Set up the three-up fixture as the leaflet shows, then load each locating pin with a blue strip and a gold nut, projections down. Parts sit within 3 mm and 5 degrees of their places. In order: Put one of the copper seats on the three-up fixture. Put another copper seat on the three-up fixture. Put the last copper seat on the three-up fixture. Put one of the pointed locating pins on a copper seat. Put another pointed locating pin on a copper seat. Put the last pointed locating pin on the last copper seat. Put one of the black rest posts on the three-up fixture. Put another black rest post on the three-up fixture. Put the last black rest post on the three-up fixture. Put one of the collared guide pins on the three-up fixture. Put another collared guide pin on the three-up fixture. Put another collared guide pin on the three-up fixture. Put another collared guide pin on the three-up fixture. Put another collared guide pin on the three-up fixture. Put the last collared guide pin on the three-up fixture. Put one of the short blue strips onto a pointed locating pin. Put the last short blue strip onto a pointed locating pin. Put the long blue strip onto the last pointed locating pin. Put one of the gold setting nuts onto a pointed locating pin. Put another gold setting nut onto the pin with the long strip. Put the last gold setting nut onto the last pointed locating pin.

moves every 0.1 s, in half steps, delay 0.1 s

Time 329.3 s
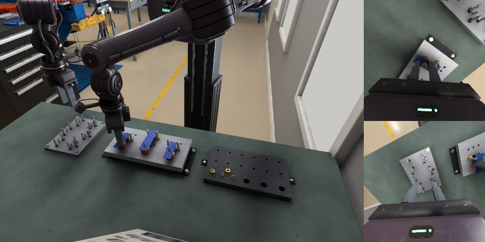C538 R402604410500600500584500446038e382503474 L448624385501600500475500597022e513523373

L503476501
L503476501
L505472502
L509468500500498500500
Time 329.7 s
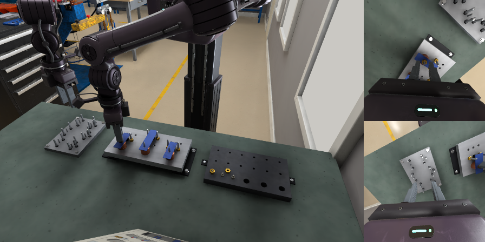C538 R402604410500600500584500446038e382503474 L448619385500600500475500597022e514520372

L517472498500496500500
L527478495500496500500
L538486495500494500500
L546494493500492500500e533492486
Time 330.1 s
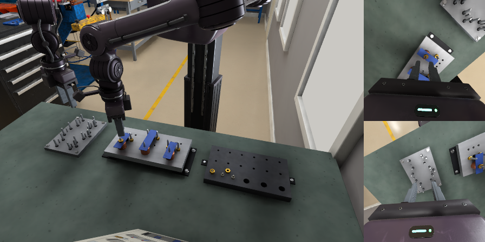C538 R402604410500600500584500446038e382503474 L451614385500600500473500596022e518517370

L553496489500492500500
L559498484500490500500
L568498484500488500500
L575498485500486500500
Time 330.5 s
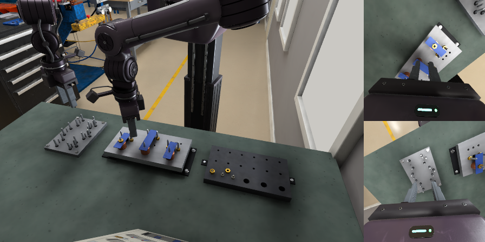C538 R402604410500600500584500446038e382503474 L462613382500600500466500594022e528516365

L580498482500482500500e573498486
L585500482500478500500
L590500484500478500500
L594498482500476500500e591494499
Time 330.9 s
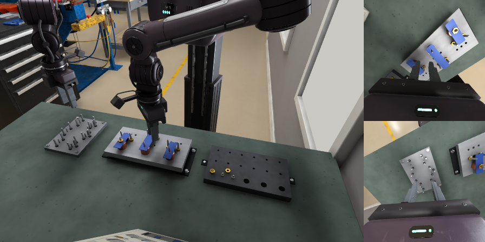C538 R402604410500600500584500446038e382504475 L479613377500600500453500588022e545516362

L595500479500474500500
L592502478500476500500
L590504479502476499500
L590502479502476499500e586496524
